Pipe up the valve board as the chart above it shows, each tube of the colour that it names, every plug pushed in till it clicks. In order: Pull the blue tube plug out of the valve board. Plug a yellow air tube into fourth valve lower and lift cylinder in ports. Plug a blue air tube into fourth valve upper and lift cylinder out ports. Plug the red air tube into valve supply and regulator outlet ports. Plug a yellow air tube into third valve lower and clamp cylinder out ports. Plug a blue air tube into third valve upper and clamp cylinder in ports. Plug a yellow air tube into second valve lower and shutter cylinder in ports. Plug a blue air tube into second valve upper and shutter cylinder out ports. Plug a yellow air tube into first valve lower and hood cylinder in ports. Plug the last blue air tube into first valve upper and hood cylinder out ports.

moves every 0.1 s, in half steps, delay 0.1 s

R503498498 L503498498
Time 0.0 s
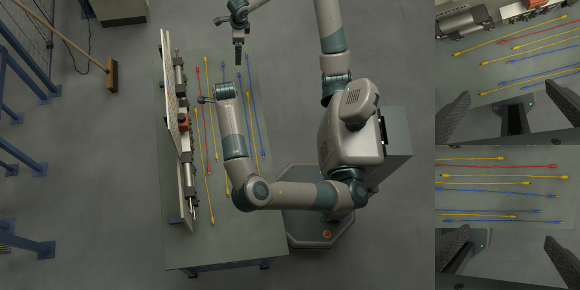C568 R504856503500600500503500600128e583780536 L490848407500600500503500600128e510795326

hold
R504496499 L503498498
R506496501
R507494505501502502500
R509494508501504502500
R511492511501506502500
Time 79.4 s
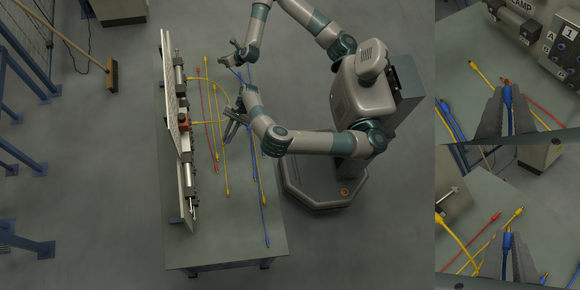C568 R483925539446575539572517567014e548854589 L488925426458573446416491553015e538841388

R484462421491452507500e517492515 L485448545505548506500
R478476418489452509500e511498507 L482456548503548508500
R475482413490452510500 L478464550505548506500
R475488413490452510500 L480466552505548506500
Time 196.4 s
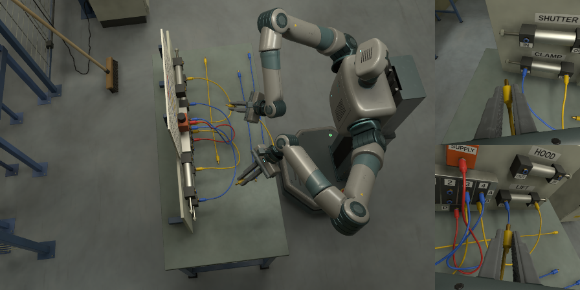C568 R491897453432564537522469593014e538817504 L499883363435570471460500592015e593830313

R423534415505464496500 L422476495500534503500
R438564424505468496500 L436488497500530503500
R451588434503472498500 L448498498500524503500
R457604445504476499500 L455508497500522500500
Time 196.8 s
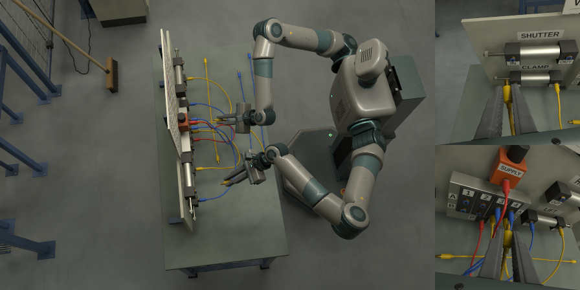C568 R479902440428564527504466594014e535823499 L487880361430570483477500597015e593833312

R458608454503480498500 L455518497500518500500
R455604472502486499500 L453532499500514500500
R453596489502490499500 L453548499
R451586508 L452560500
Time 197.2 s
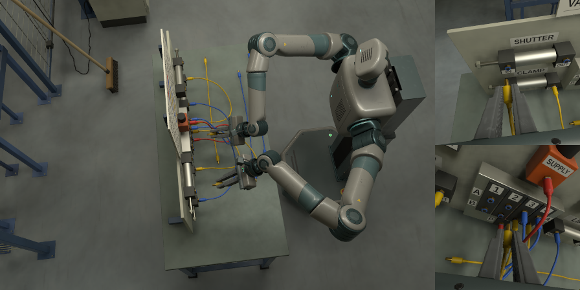C568 R470921431426565519492463593014e529839493 L478884360429570491488500599015e590838311

R451576518 L453566499500502503500e462528510
R456566522 L459564499e465524510
R463556521 L468558498
R477536516 L480538498
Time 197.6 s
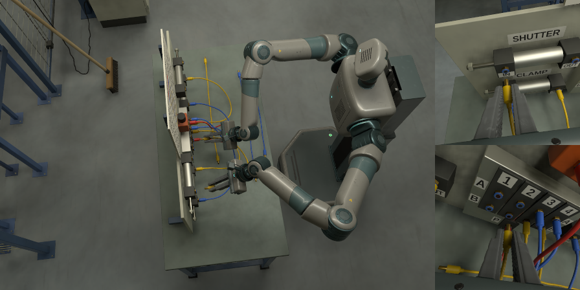C568 R463933433426565519491463592014e526846493 L470894360429570492490500599015e585841312

L491518502500500500500
R499504506 L500504503
hold
hold
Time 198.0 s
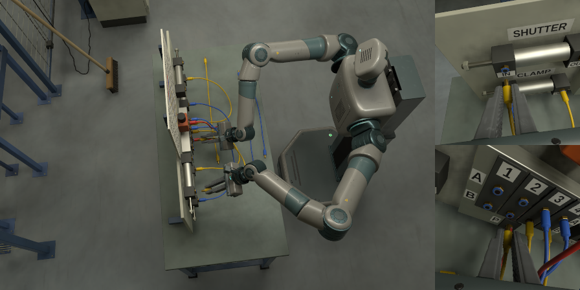C568 R460938434426565518490463592014e525850494 L467899359428569492490500599015e583843313

hold
hold
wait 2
R492498499 L491496502
R480498498 L483496501
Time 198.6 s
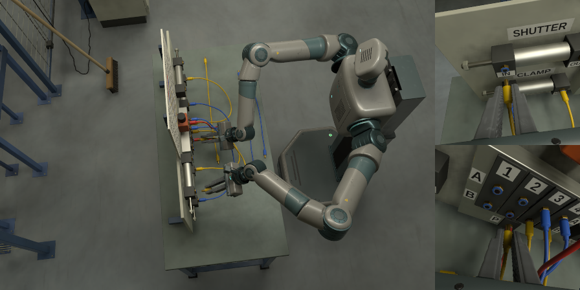C568 R460938434426565518491463592014e525850494 L467899359429570492490500599015e583843313

R476500499 L477496500
R480500500 L482498499
R483498501 L484496500
R486496501 L486496501500502500500
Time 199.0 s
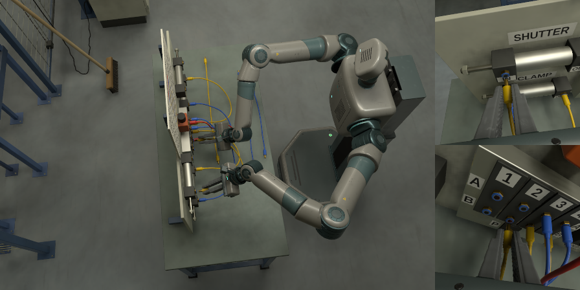C568 R456938434426565519491463592014e524851493 L464899359429570492490500599015e581843314

R484496500500500500500 L486496501
R486496501 L486496501
R489498499 L490498503
hold
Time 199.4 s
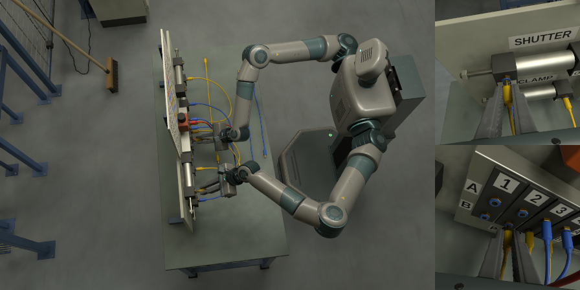C568 R454938434426565519491463592014e524852493 L462899359429570493490500600015e579843315

hold
hold
hold
hold
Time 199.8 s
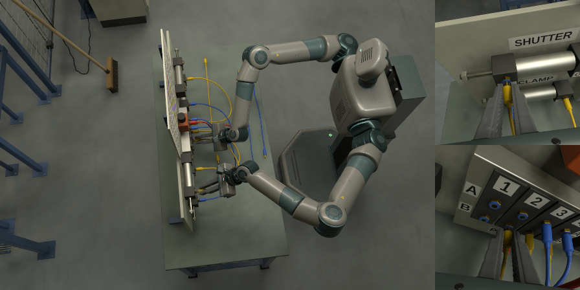C568 R453938434426565519491463592014e524853492 L461899359429570493490500600015e579843316

R492498499 L488496501
R483498498 L480496500
R476498499 L474496500
R472498497 L474496500
R473498498 L474496500
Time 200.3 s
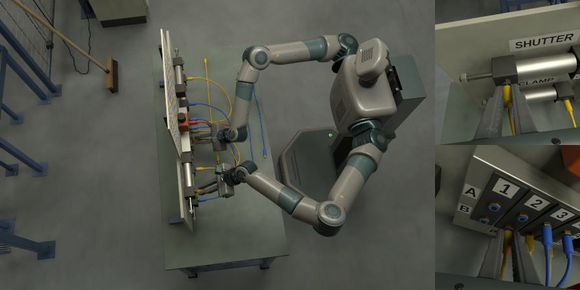C568 R452938433427566520491462592014e524853492 L460899358430571493490500600015e577843317

hold
R483498498
hold
hold
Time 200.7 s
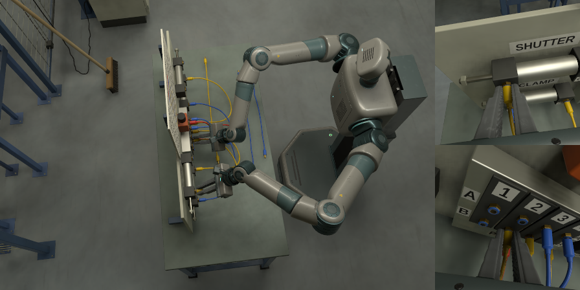C568 R451938433428566520491462592015e524854491 L458899358430571493490500600015e576843318

R493498501 L494498502
R501498502 L501498502
R503498500 L502498503
R503498500500498503510 L502498503500500503510
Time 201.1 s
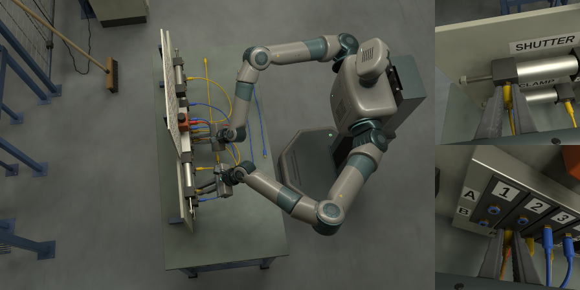C568 R451938433427565519491463592015e524854492 L458899358429570493490500600015e577843317

R501498502500498500509 L502498503501500502509
hold
L507494502
R511492501498500501500 L510490503
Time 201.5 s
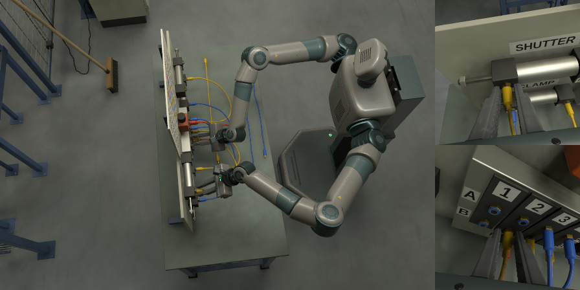C568 R450938433427565519490462592024e524853492 L458900358429570493490500600024e577844316

R526478497 L524474504
R545458493 L542458505e525478493
R564440490500502500500 L553444506e534474488
R576426493 L559442507500498500500
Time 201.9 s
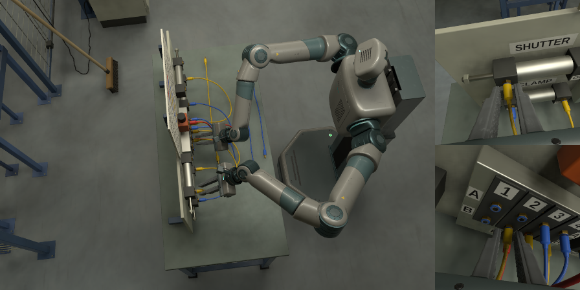C568 R455935432426565518490463592024e525851492 L462895359429570493490500600024e580842315

R584416500500504500500 L552446508500496500500
R585410507498506501500 L543450507500494500500
R588404512498508501500 L538456506
R591402515498508501500 L538458506499494498500
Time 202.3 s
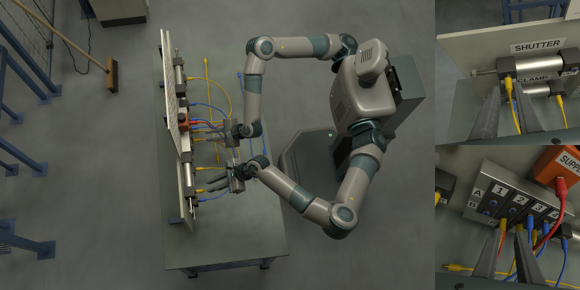C568 R468921432426565519492463593024e528839494 L470887359428569492488499599024e586838313

R592400514500508500500 L537456504498494501500
R592400517500508500500 L537456504498492501500
R589408522498510501500 L538462506498492501500
R582420532497514502500e537436512 L539474510500488500500
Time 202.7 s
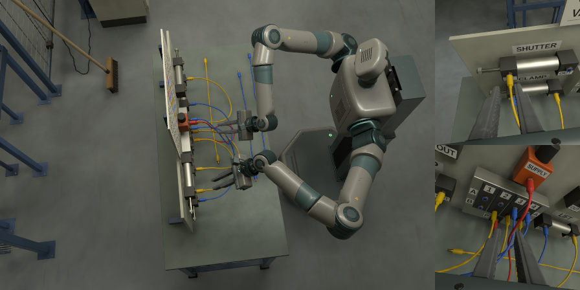C568 R483905434426564522496464593024e534826496 L476880360428569489485500599024e589835313

R566450555494522502500 L540498519500482500500
R550480580494530502500 L541520526500476500500e482480522
R533512606492538503500 L543544535498470501500e468480530
R523534622492542506500 L545558541498464501503e452478543
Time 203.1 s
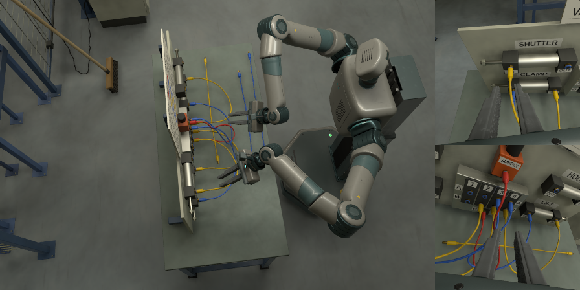C568 R494897443429564529508467594024e539817500 L483880362430569481474500597024e590833314

R519544630491544507500 L547566544498462501500
R518548633491546507500 L550570544498460501500
R518550633491546507500 L550570544498460501500
R518550633491546507500 L552570543498460501500
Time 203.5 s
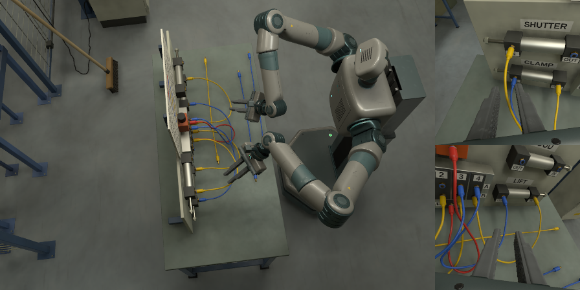C568 R496904464435563542533473591024e537819508 L490891369435568466454500589027e581829321

R517550632491546507500e481526560 L550570544498460501500
R519550630491546507503 L552570546498460501503
R520550632491546507500 L552570546497460502500
R522550631491546507500 L553572545498460501500e415518592
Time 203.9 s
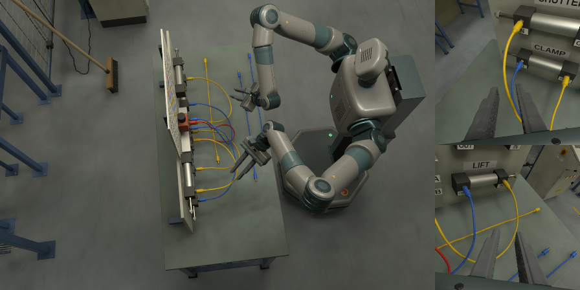C568 R499913486445563554557480580027e533823518 L498903376444567451435500576030e568829333

R520550632491546507500 L553572545498462501500
R520550629491546507500 L553570548498462501500
R520550629491546507500 L553570548498460501500e427534598
R522550628491544507500 L553570548498460501503e434526610
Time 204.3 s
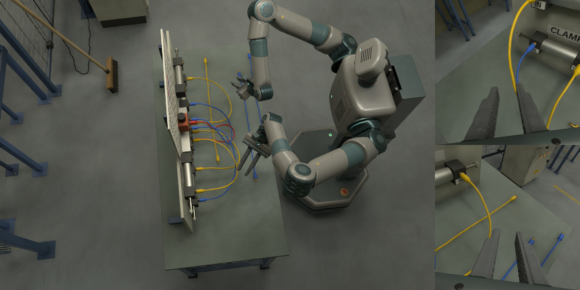C568 R502922507458564564576488563027e531828532 L507916384455566439420500559030e554832349

R522552628491544507500 L554572546500460503500e442526607
R522550625491544507500 L556572545500460503500e447536600
R522554618491544507500 L553574545500462503500e454534600
R519558605491542507500 L548576538498464501500e459540593
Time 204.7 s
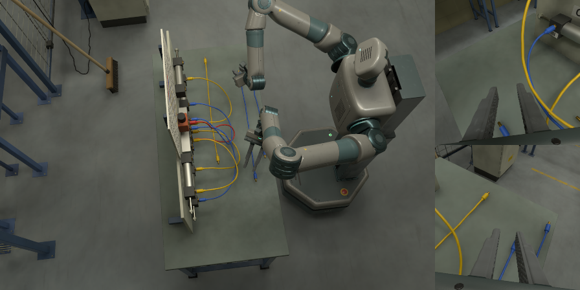C568 R505930529472567569590494542027e532835548 L515928392470565430408499539033e544837366

R515570580492538506500 L538582529498466501500e461556574
R512582554492534506500 L528592519500470500500e464572551
R508594527494530505500 L516600508501472502500
R507596509494528505500 L510600500501476502500
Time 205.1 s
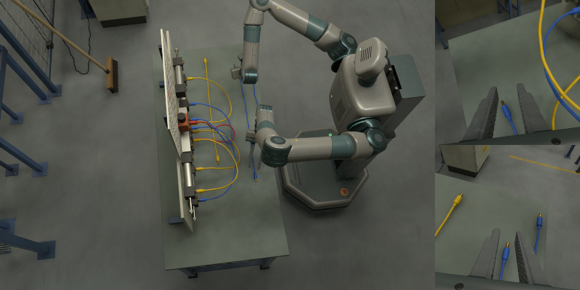C568 R507945543486570570598500519027e532846561 L521944397485564424402498519033e535849381

R506568501e480564498 L507570499
R504536499 L504536499
R504510499498502501500
hold
